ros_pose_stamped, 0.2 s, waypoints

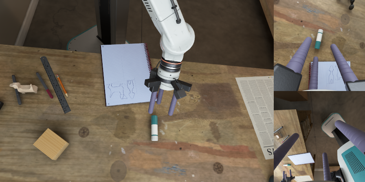R 433 41 1178, 0 0 -100, 0 -100 0, 116. L 318 786 1005, 40 39 -83, 90 -36 26, 64. Camera 569 823 1591, -36 -21 -91, -72 68 13
right_pose: {position: {x: 0.4330, y: 0.0408, z: 1.1783}, orientation: {x: 1.000, y: 0.000, z: -0.001, w: 0.000}}
right_gripper: {position: 0.1160}
left_pose: {position: {x: 0.3185, y: 0.7862, z: 1.0053}, orientation: {x: -0.772, y: -0.563, z: -0.291, w: 0.043}}
left_gripper: {position: 0.0641}

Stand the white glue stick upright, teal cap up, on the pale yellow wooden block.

right_pose: {position: {x: 0.4326, y: 0.0409, z: 1.1782}, orientation: {x: 1.000, y: 0.000, z: -0.001, w: 0.000}}
left_pose: {position: {x: 0.3307, y: 0.8005, z: 0.9849}, orientation: {x: -0.748, y: -0.569, z: -0.339, w: 0.047}}
